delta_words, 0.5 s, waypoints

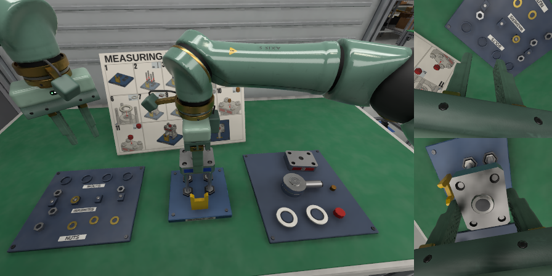R -22 319 295, 0 100 0, -9 0 100, 60. L -256 255 298, 0 100 0, -82 1 -58, 30. Base. Camera 437, 0 67 75, 100 0 0

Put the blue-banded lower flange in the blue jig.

R down 12 ccw 1 close 10 L right 0 tipaway 0 B500500500
